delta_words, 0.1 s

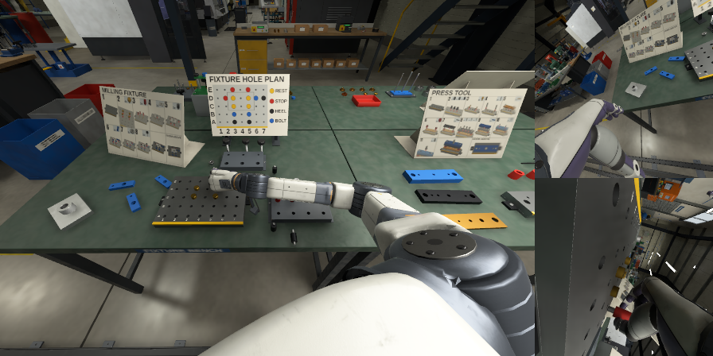R -188 500 482, -32 40 86, -94 -3 -34, 7, tips 16 32 124, 16 62 125, 7 45 63, -10 43 56, -22 42 51. L -579 281 24, 0 100 0, 47 0 -88, 96, tips 15 12 123, 21 -106 124, 4 -106 125, -13 -107 122, -28 -104 102. Base. Head -28 47. Camera 1417, 0 73 69, 100 0 0

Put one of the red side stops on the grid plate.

R down 7 near 1 close 7t501508498i501492498m500500501r500500500l500500500 L right 0 B500500500
